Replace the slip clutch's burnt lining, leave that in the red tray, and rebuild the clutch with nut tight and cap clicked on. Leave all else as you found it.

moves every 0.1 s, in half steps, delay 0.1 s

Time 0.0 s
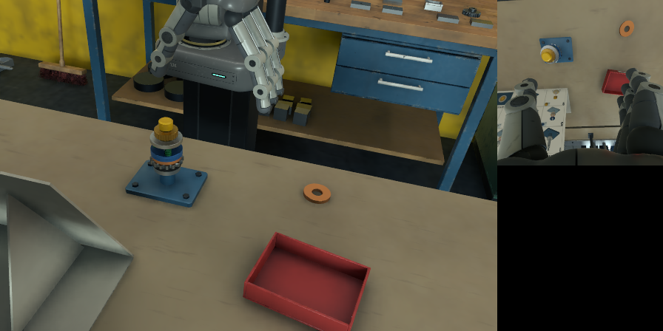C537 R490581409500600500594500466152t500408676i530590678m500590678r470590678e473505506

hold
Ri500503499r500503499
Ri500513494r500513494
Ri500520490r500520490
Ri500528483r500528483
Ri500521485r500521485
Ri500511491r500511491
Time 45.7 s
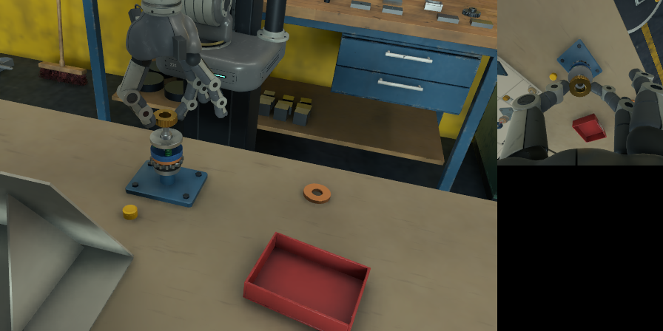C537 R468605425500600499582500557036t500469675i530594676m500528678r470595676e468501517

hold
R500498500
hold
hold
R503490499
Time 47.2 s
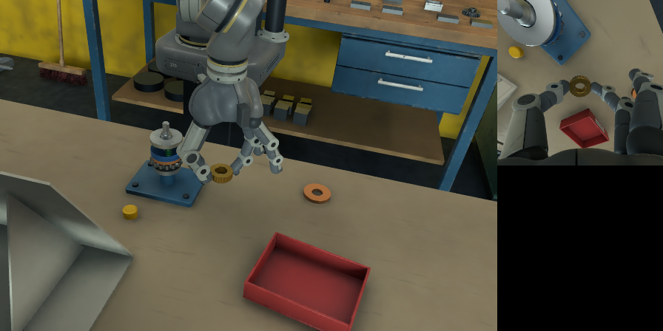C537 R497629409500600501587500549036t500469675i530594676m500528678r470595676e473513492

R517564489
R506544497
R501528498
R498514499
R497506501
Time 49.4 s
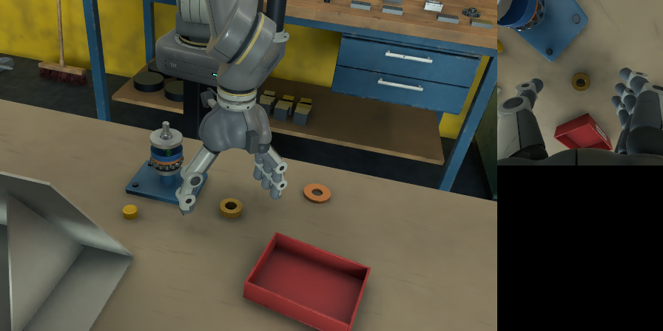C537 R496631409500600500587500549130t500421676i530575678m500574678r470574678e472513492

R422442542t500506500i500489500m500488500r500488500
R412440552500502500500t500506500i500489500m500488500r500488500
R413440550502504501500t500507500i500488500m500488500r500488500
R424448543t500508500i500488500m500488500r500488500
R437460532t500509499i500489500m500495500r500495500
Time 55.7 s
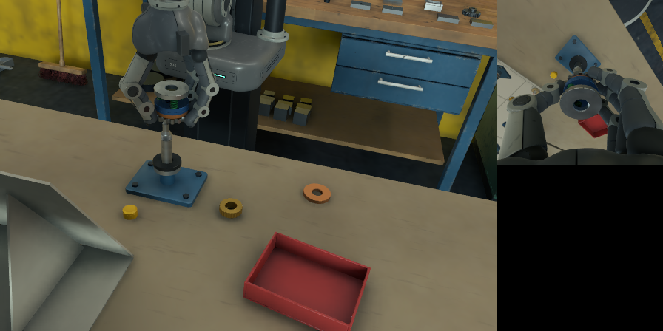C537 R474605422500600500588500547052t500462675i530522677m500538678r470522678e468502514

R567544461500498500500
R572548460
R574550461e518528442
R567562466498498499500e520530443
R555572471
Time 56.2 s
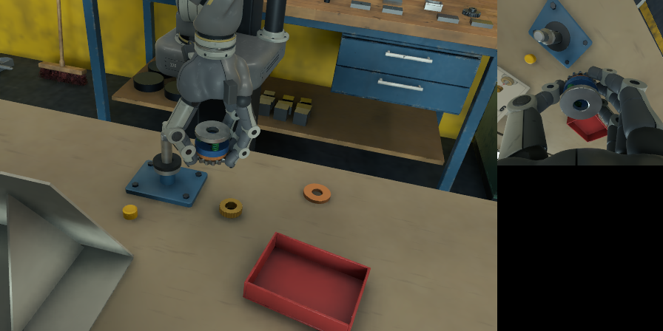C537 R493620411500600500588500548052t500462675i530522677m500538678r470522678e471509498

R535574483
R520564493498498499500
R510548499
R503534499
R500524500
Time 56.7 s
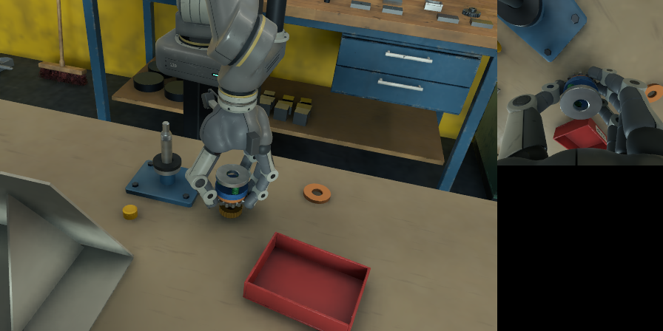C537 R499636408500600500587500549052t500462675i530522677m500538678r470522678e473516488

R499516502
R500506500
hold
hold
R498500499t500522494i500489497m500486497r500489496
Rt500508498i500496499m500495499r500496499
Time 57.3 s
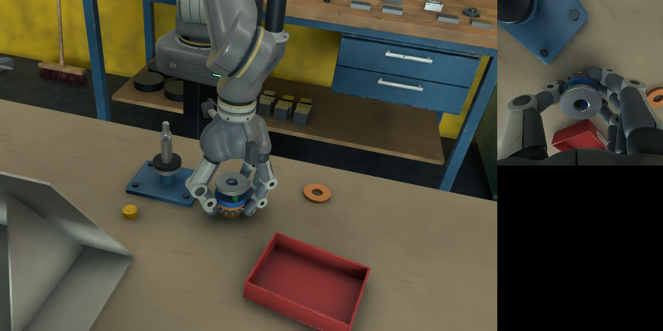C537 R499639408500600500587500549052t500462675i530522677m500538678r470522678e473516487

R498500499t500499500i500501500m500501500r500501500
R498502499t500498500i500502500m500502500r500502500
Rt500497500i500503500m500503500r500503500
R501498498t500496500i500504500m500504500r500504500
R501482498t500487500i500522500m500513500r500519500
R502462496i500528499r500525499
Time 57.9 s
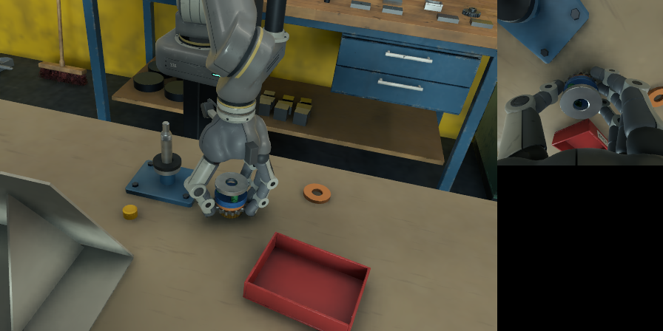C537 R499637408500600500587500549065t500456675i530531678m500545678r470531678e473516487

R501446498t500493500i500521499m500506500r500519500
R497434501500504500500i500507500m500499500r500508500
R493416501500516500500m500497500
R485402506502530501500
R463404521502548501500t500500501i500498500
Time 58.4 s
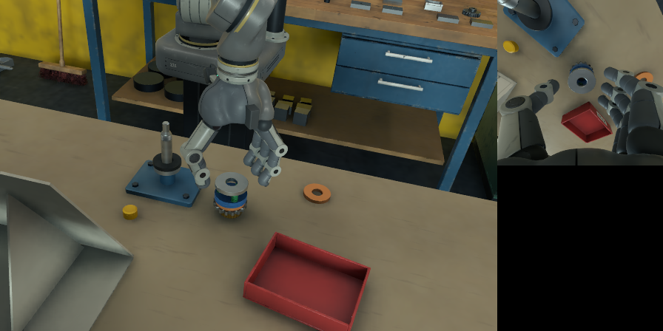C537 R497617408500600499593500538077t500449675i530550678m500550678r470549678e473510496

R439418540500564500500i500499500
R412442552500572500500
R398466556503570499500
R407498549503562499500
R428528540502552501500
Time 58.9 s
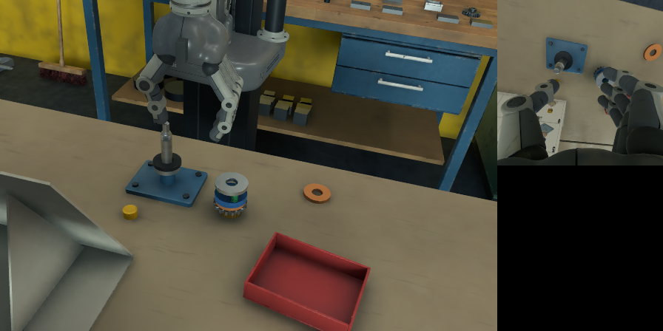C537 R475604421500600499597499477077t500449676i530549678m500549678r470548678e471502514

R457562524502534501500
R476588510502520501500
R490588501
R499574502
R501552503
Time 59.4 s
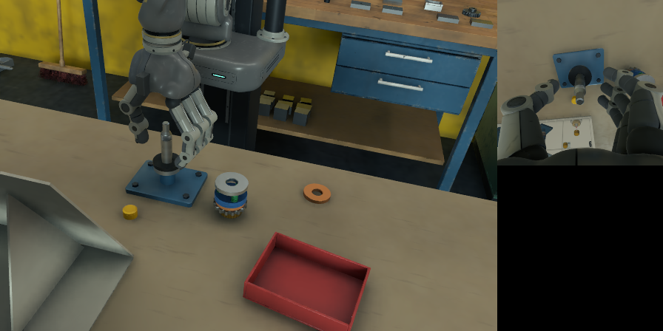C537 R469624424500600500591500459077t500449676i530549678m500549678r470548678e469504508

R501534503
R500516500
hold
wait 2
R499502502t500508500i500492500m500492500r500492500
Rt500512500i500488500m500488500r500488500
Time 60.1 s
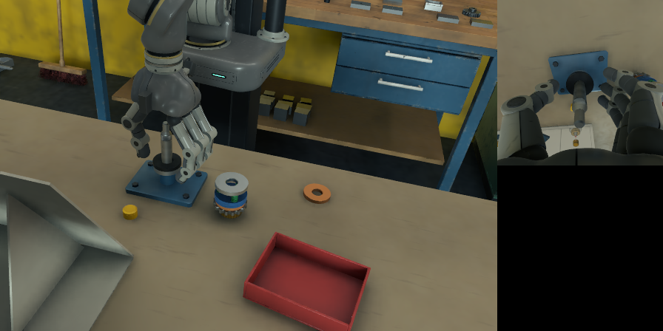C537 R469629424500600500592500460076t500449676i530549678m500549678r470548678e469505507

R499502502t500512500i500488500m500488500r500488500
Rt500512500i500488500m500488500r500489500
Rt500504499i500498500m500498500r500498500
Rt500514497i500494499m500494499r500493499
Rt500523493i500490497m500488497r500490497
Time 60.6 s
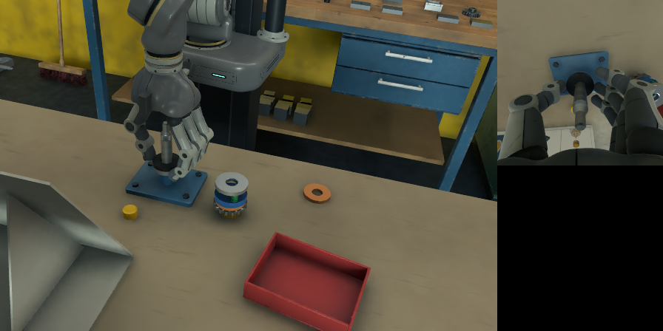C537 R469629425500600500592500460051t500462676i530534678m500536678r470534678e469505507

R500502500t500525492i500487497m500485497r500487497
Rt500524493i500489498m500482496r500489498
R504498500t500519495i500495500m500482497r500495500
R504490500t500515496i500499500m500485497r500500501
R505478498t500511497i500502500m500487498r500503501
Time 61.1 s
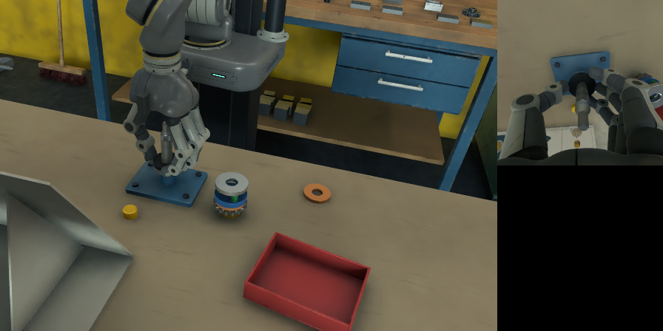C537 R468629425500600500591500460047t500468675i530523676m500538679r470522676e469505507

R506460497t500507499i500503501m500489499r500505501
R508448498t500504499i500504501m500490499r500505501
R507440499t500503499i500504501m500492498r500505501
R504440500t500503500i500504501
R503440499t500504499m500492498
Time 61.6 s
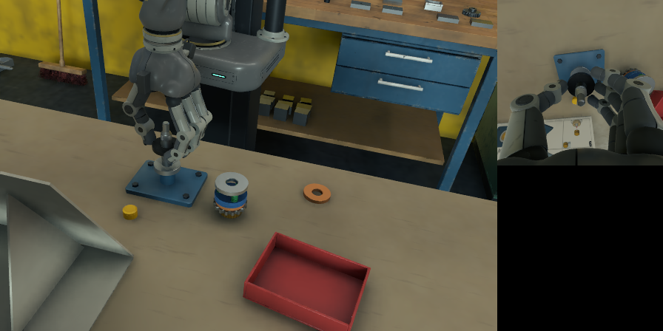C537 R469617425499600499591500460048t500464676i530528677m500536679r470528677e470502513

R502440501t500508498i500501500m500492498r500500499
R500450500t500510497i500498499m500491498r500498499
R497466501t500511497m500490498
R498482499i500498500m500489498r500498500
Rt500510498i500498500m500488498
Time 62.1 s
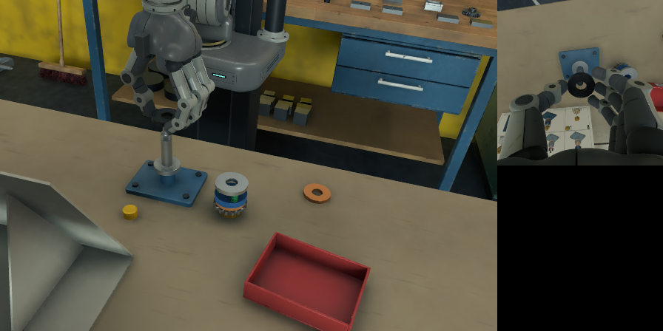C537 R469604425500600499592500460048t500466675i530528677m500537678r470527677e471501517

hold
hold
R505490496t500507499m500489498
R514484487t500506499i500501500m500490498r500501500
R532496472t500505499
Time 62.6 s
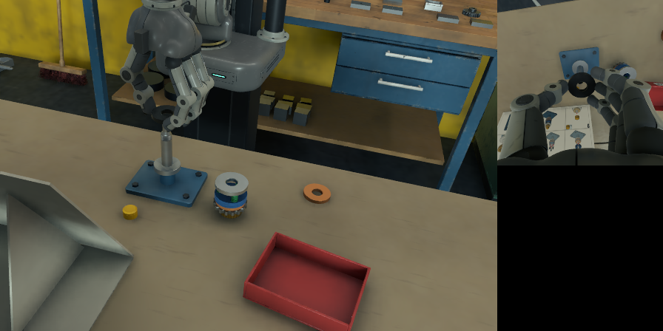C537 R469603424500600500591500460048t500466676i530526677m500538679r470526677e471501517

R549516456t500505499i500502500m500491498r500502500
R569528437500502500500t500504499
R582532426m500490498
R586534419500502500500t500506499m500489498
R586534417498502499500t500507498i500499500m500488497r500499500
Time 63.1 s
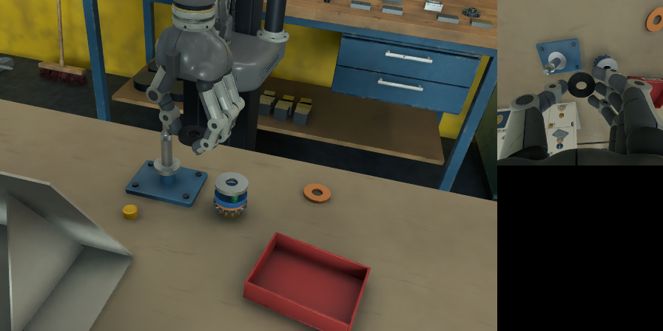C537 R486608409500600501591501459048t500465676i530528677m500537679r470528677e474509498

R583536420498502499500t500508498m500488498
R582536422498502499500
R585536421498504499500
R586538419
R582538422
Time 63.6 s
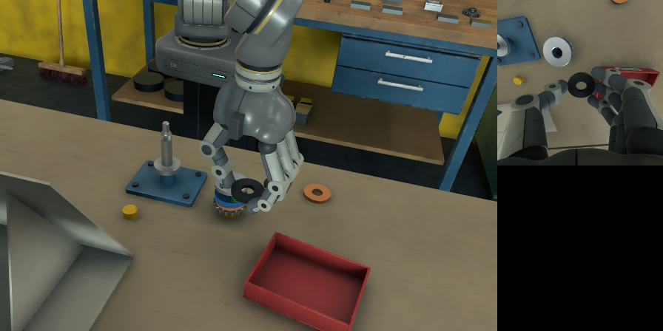C537 R509618386500600502590501456048t500466676i530527677m500537679r470527677e484528475

R576538423496502500500
R564530430
R553522440t500507499
R541516454
R529510468498500499500
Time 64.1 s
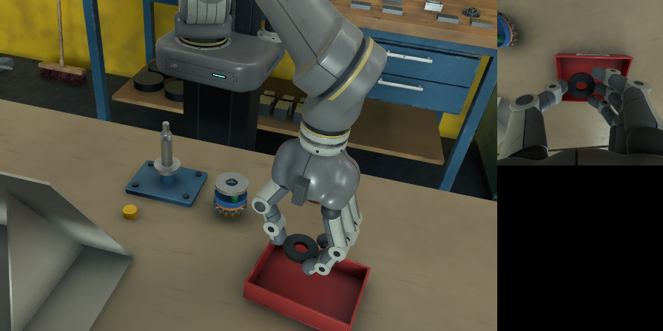C537 R528626368499600501589501455048t500466676i530527677m500537679r470527677e497554460

R517504482
R507502492t500506499i500501500m500491498r500501501
R501500498
Rt500505499
hold
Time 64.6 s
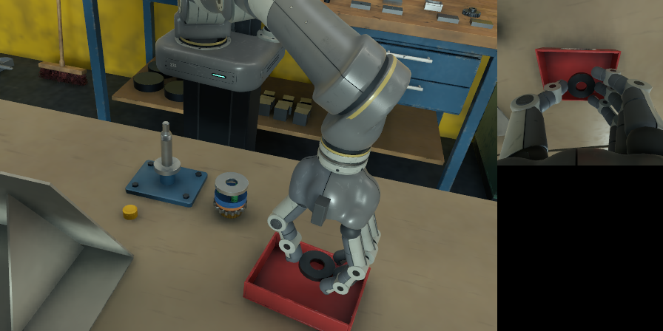C537 R531628365500600500589500455048t500465676i530528677m500537679r470528678e500561458

hold
R500516500
R500534500
R498544499
R498542499
R500532500
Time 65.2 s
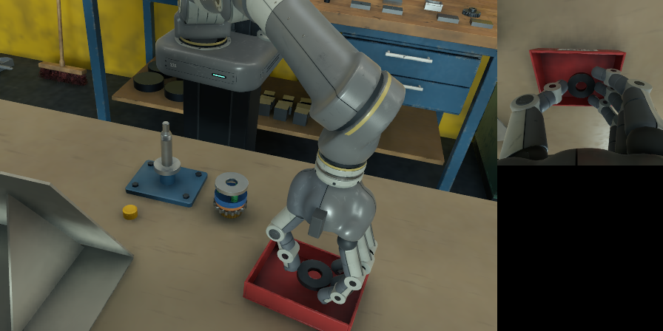C537 R531635365500600500589500455048t500465676i530528677m500537679r470528678e499562458

R500520500
R499510502
hold
hold
hold
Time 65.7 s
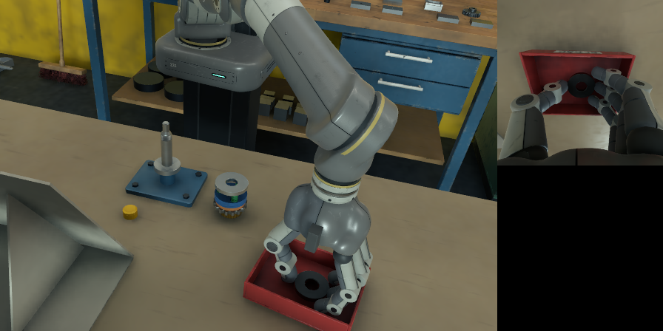C537 R531639365500600500589500455048t500465676i530528677m500537679r470528678e499562458

Rt500502500m500495499
Rt500499500m500499500
Rt500499500i500502500m500502500r500502500
R500498500t500498500i500503500m500503500r500503500
R500488500t500497500i500505500m500504500r500505500
R499478502t500492499i500510500m500507499r500511500
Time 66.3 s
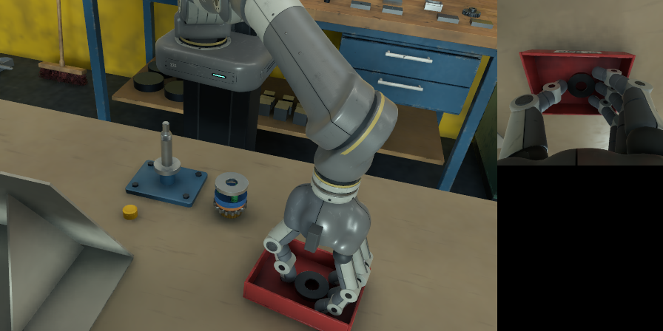C537 R531639365500600500589500455053t500463676i530530677m500539679r470530678e499561458

R499464502i500510501m500504500
R499456502m500500499r500508501
R499460502t500498500m500498500r500504500
R499474502i500502500
R499486502
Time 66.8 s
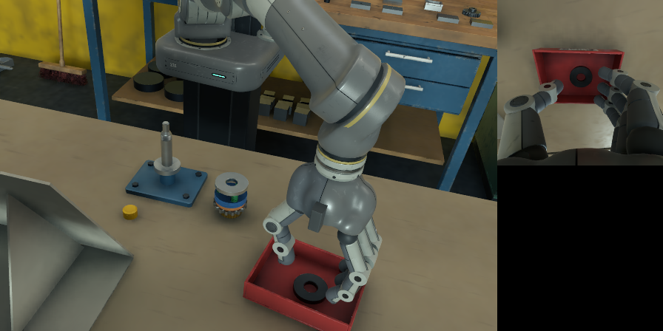C537 R530629365500600500589500455063t500456676i530540678m500543678r470541678e499559459

hold
hold
hold
Rt500498501i500504501m500502501r500504501
Rt500486504i500522502m500514503r500521503
Rt500468504i500547498m500531503r500547500
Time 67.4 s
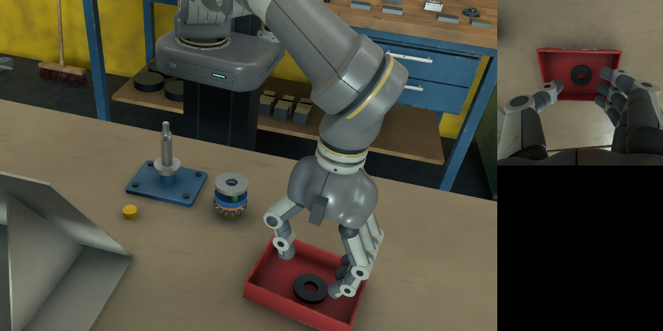C537 R530628365500600500589500455066t500455676i530544679m500544679r470544679e499559459

Rt500457500i500565486m500539500r500566486
Rt500468498i500552484m500534497r500559477
Ri500530486r500530485
Rt500489496i500514490r500515488
Rt500493497i500511491m500502499r500507494
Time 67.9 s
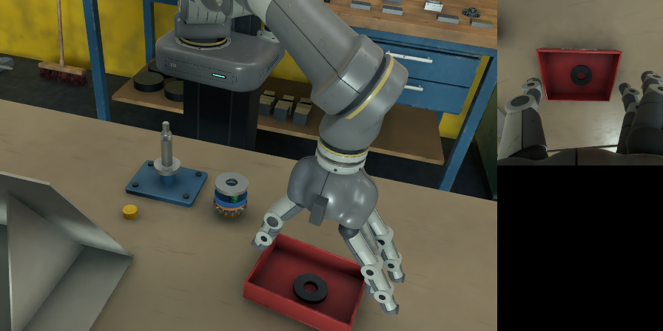C537 R530628365500600500589500455152t500413678i530615665m500589679r470619662e499559459

Rt500495498
R500494504t500507499m500492499
R501484510t500512500m500489500
R503484524m500489499
R506496542500498500500t500509499m500489499
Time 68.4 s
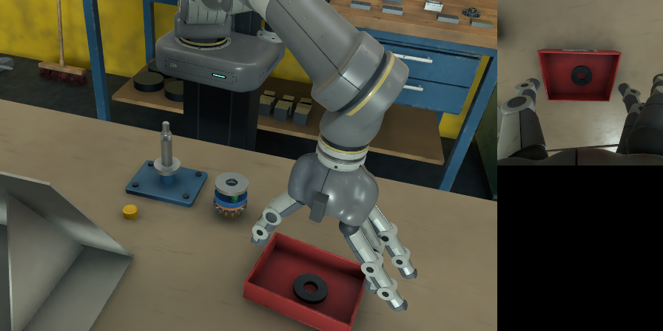C537 R531626367500600500589500455140t500417677i530624657m500581679r470623659e498554461

R510508556t500508500m500489500
R513514569500496500500t500507500m500488500
R517516580t500506500m500488500
R519518590500496500500t500507499m500488500
R520520600500494500500t500507499m500488500
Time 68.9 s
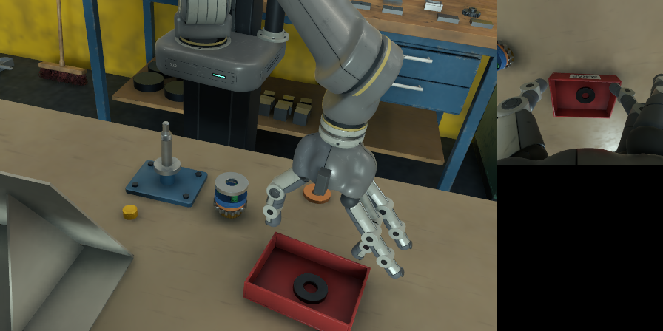C537 R534629385500600499590500457112t500427676i530624657m500563678r470623659e495532473

R519522611501492498500t500508499m500488500
R517522614503492499500t500509500m500488498
R516520607502494501500t500509500m500488493
R515518588t500510500m500490490
R510512569502498501500t500510500
